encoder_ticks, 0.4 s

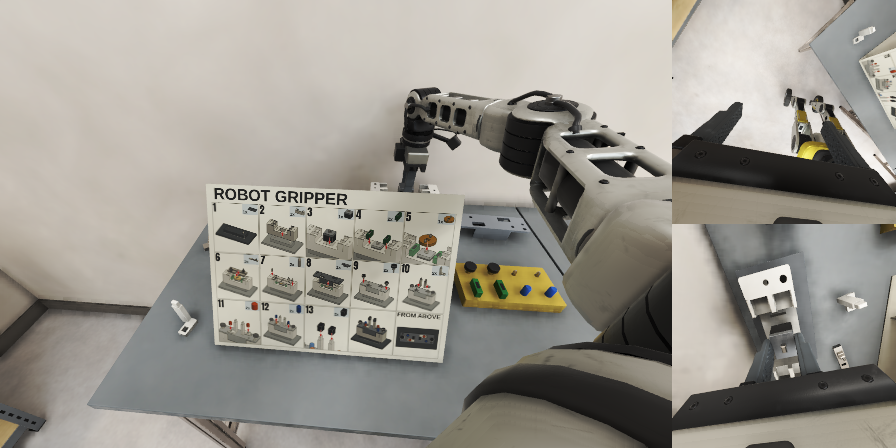R joints 86 51 -98 39 -83 81 -66, 528 -519 114, 0 0 -100, -81 59 0, 30. L joints 149 72 -115 121 122 -108 51, 299 300 362, 0 0 -100, 0 -100 0, 110. Torso joints 477. Base. Head -31 41. Camera 112 -44 507, 64 -39 -66, -52 -85 0
3029,2624,935,2487,1105,2975,1296,30,3745,2863,743,3425,3436,819,2624,110,477,0,0,2048,1690,2517

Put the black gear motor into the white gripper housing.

3026,2622,934,2484,1105,2971,1289,0,3745,2863,743,3425,3436,819,2624,110,477,0,0,2048,1690,2517
